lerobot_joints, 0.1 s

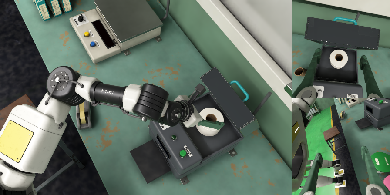R joints 116 73 -57 144 -43 30 -74, 378 -132 209, -4 86 -51, 98 -6 -19, 124. L joints 149 33 -89 87 -74 -21 -40, 819 249 274, 76 -1 -65, -1 -100 0, 124. Torso joints 295. Camera 368 -54 1248, 25 41 -88, 87 -49 3
{"right_j1.pos": 115.8, "right_j2.pos": 72.6, "right_j3.pos": -56.8, "right_j4.pos": 143.8, "right_j5.pos": -42.7, "right_j6.pos": 29.6, "right_j7.pos": -74.4, "right_grip.pos": 100, "left_j1.pos": 148.8, "left_j2.pos": 33.1, "left_j3.pos": -88.7, "left_j4.pos": 87.0, "left_j5.pos": -74.3, "left_j6.pos": -20.9, "left_j7.pos": -40.0, "left_grip.pos": 100, "t1.pos": 295.4}

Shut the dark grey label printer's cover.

{"right_j1.pos": 115.8, "right_j2.pos": 72.6, "right_j3.pos": -56.8, "right_j4.pos": 143.8, "right_j5.pos": -42.7, "right_j6.pos": 29.6, "right_j7.pos": -74.4, "right_grip.pos": 100, "left_j1.pos": 151.9, "left_j2.pos": 29.8, "left_j3.pos": -87.6, "left_j4.pos": 77.7, "left_j5.pos": -74.9, "left_j6.pos": -17.5, "left_j7.pos": -45.9, "left_grip.pos": 100, "t1.pos": 295.4}
